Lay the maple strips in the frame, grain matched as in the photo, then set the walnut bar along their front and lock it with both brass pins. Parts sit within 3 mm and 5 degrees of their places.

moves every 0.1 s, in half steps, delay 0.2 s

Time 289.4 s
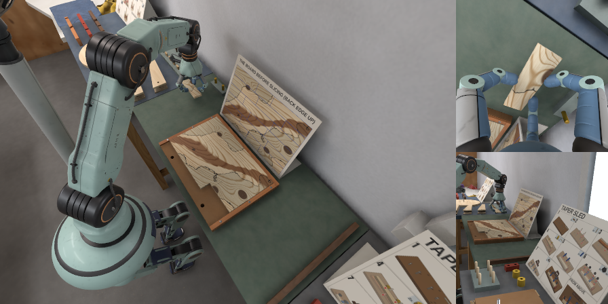C557 R463661431496600499585504553043t500468633i524515632m477516632e437570354

R526500373
R526500373496500498500
R524500372494500497500
R524500375494498497500m502495498
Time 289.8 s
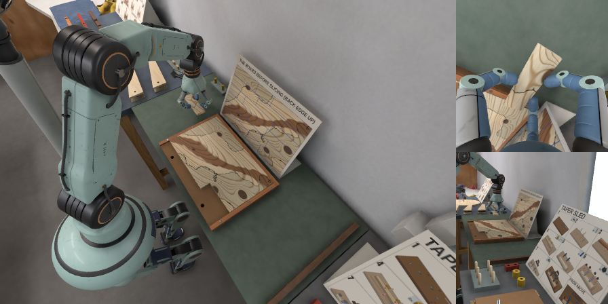C557 R467661407497600498584504553043t500468633i524515632m477516632e435559336

R524500375494498497500
R524500375
R526500373494500497500m502496498
R524498372494500497500
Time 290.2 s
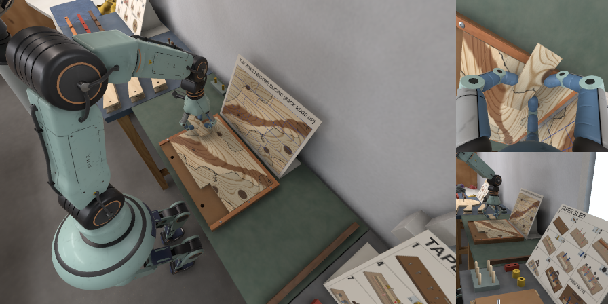C557 R473662380499600495584503554043t500468633i523515632m477515632e429553320

R524498375494500497500
R526500373494500497500
R526500373494500497500
R524498375
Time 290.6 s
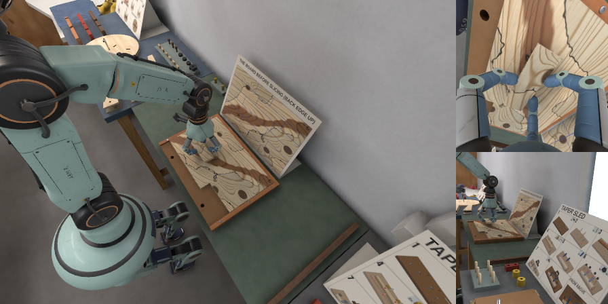C557 R478661352501600493584503554043t500468633i523515632m477515632e420550310

R524498375494500497500
R523502379
R521506392
R516512418
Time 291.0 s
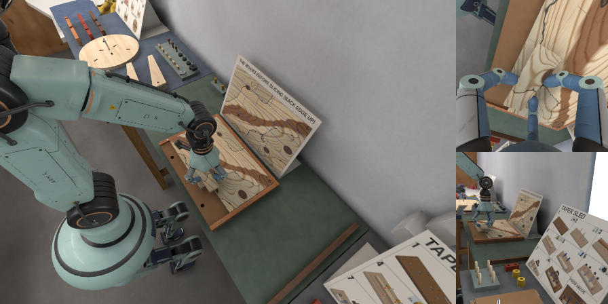C557 R484662322503600492584502554043t500468633i523515632m477515632e413549309

R511516448
R508514476
R504512493
R501510499
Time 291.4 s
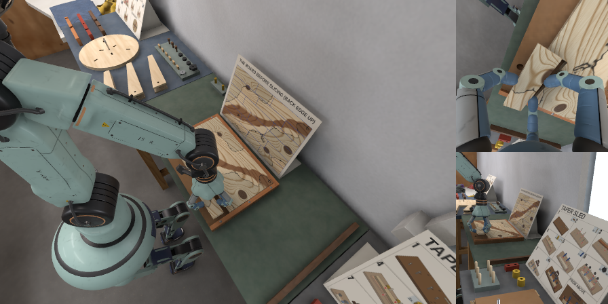C557 R486664310503600491584503554043t500468633i523515632m477515632e415549311

R500510500
R499510501
R497510503
R497506506
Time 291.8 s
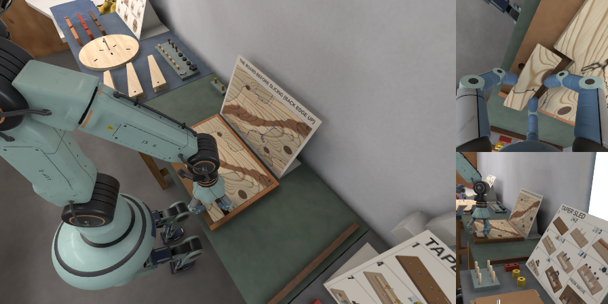C557 R486666310503599490584503554043t500468633i523515632m477515632e417550311

R496502507
R497502506501500501500
R500502503503500503500
R501506501508500506500
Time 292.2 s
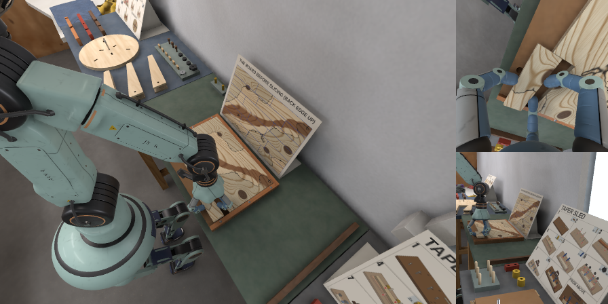C557 R485668311503599490584503554042t500468633i523516632m477515632e417550311

R500510500513500507500
R500508500510500507500
hold
hold
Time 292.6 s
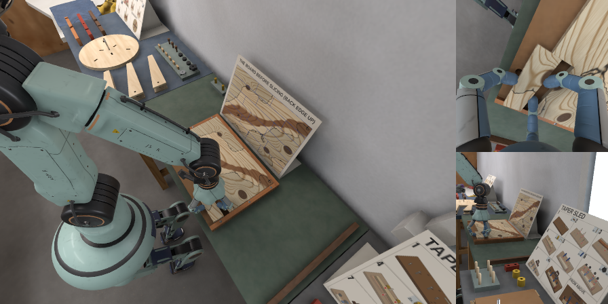C557 R485669311499600497584503555042t500468633i522515632m477515632e420550312

hold
hold
R500502500499500499500t500503499i500498500m501498500
R500498500500500497500t500501500i501500500m501500500
R499492501t500498503i502501500m498501500
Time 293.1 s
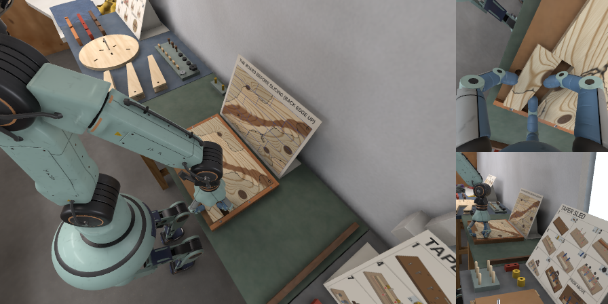C557 R485669311498600498584503555042t500468633i522515632m477515631e420550312

R499488501503500497500t500496505i504502501m496502501
R499486501507500490500t500494507i508504507m492504507
R499488499510502485500t500496504i508503507m492503507
R500492500510500485500t500499500i505501505
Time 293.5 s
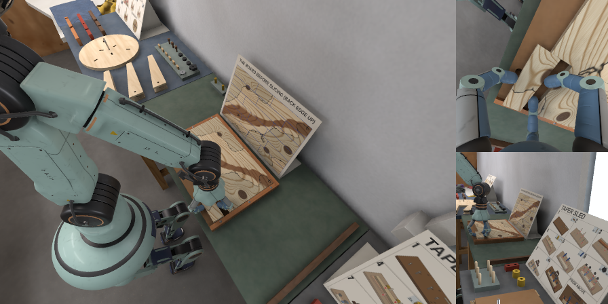C557 R485667311501600499583500555048t500464637i525517632m475517632e416550312

R503496503510500488500i502499501m498500501
R513498507t500501499
R520498512t500501499
R524500516
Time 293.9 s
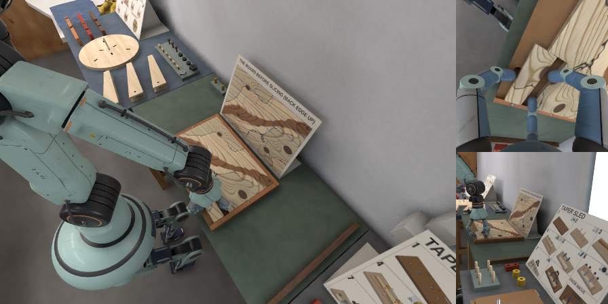C557 R486666311511599507583487554058t500463639i532519638m468519638e412549312

R524500516
R515500510
R506500503
R497496497t500500501
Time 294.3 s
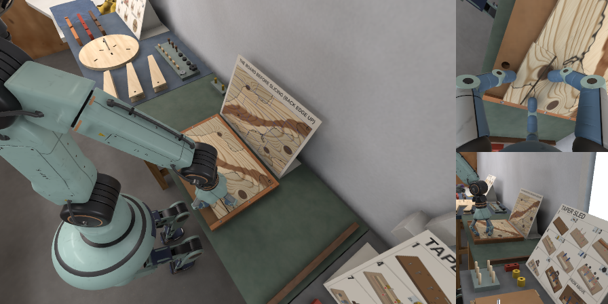C557 R491665315511599507583487554058t500463638i532518638m469519638e416549312

R493490493500500500500
R503478489
R524470482500502500500
R556476466499512501500
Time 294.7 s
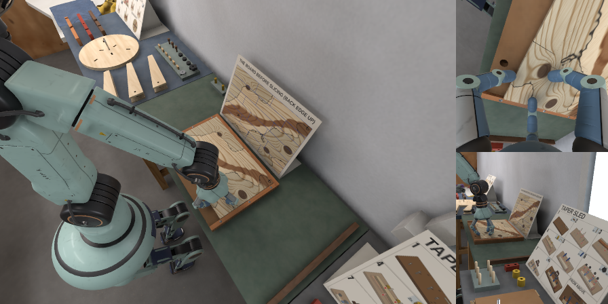C557 R490664314511599507583487554058t500463639i532518638m469519638e414549312

R582486450499524501500
R596494439498546504500
R601498435498568504500
R599502436497578503500
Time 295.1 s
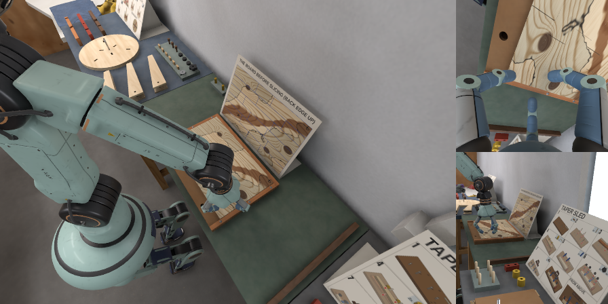C557 R504659305510599505590488542058t500463639i532518638m469519638e427551312

R598502435497580503500
R598502435499580501500
R598502435499582501500
R594502436500582503500
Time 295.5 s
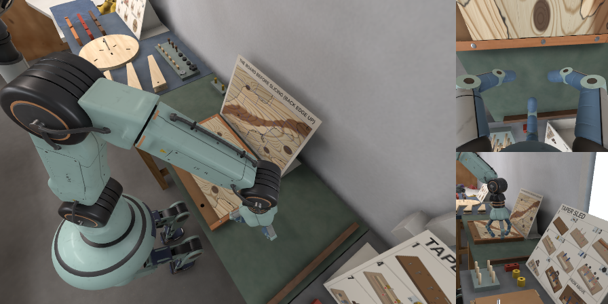C557 R528659289507600499598493479058t500463639i532518638m469519638e447558307

R594502436501580501500
R598504435500572500500
R596510436500558500500
R582522447500536500500
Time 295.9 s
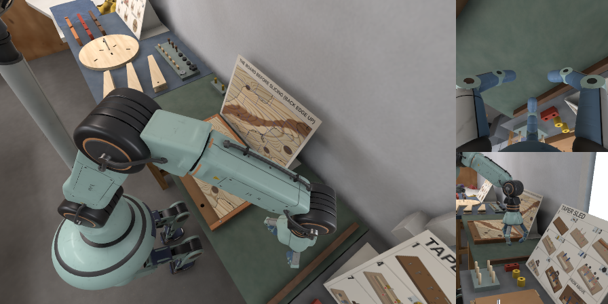C557 R546659277504600497574495433058t500463639i532518638m469519638e466571299

R563532459500516497500
R536534477
R514532492
R503518500
